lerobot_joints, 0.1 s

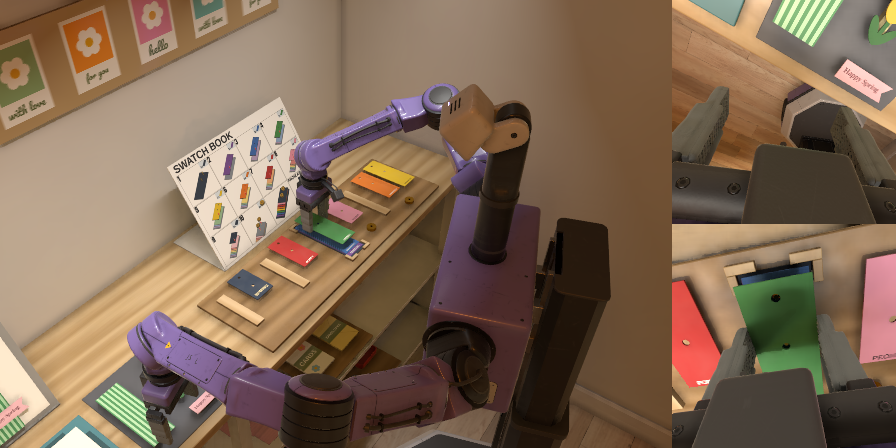R joints 128 59 40 102 -50 -84 76, 499 -340 51, 0 0 -100, -33 -94 0, 57. L joints 136 47 35 89 -33 -88 49, 544 340 123, 0 0 -100, 0 -100 0, 94. Torso joints 680. Camera 69 904 1150, 22 -73 -65, -96 -28 0
{"right_j1.pos": 128.3, "right_j2.pos": 59.4, "right_j3.pos": 39.9, "right_j4.pos": 102.3, "right_j5.pos": -50.1, "right_j6.pos": -84.4, "right_j7.pos": 75.8, "right_grip.pos": 60, "left_j1.pos": 135.6, "left_j2.pos": 46.8, "left_j3.pos": 34.7, "left_j4.pos": 89.4, "left_j5.pos": -33.4, "left_j6.pos": -88.2, "left_j7.pos": 49.3, "left_grip.pos": 100, "t1.pos": 679.8}

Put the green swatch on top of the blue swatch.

{"right_j1.pos": 128.3, "right_j2.pos": 59.6, "right_j3.pos": 39.8, "right_j4.pos": 102.8, "right_j5.pos": -50.4, "right_j6.pos": -84.2, "right_j7.pos": 76.1, "right_grip.pos": 50, "left_j1.pos": 135.6, "left_j2.pos": 46.8, "left_j3.pos": 34.7, "left_j4.pos": 89.4, "left_j5.pos": -33.4, "left_j6.pos": -88.2, "left_j7.pos": 49.3, "left_grip.pos": 100, "t1.pos": 679.8}
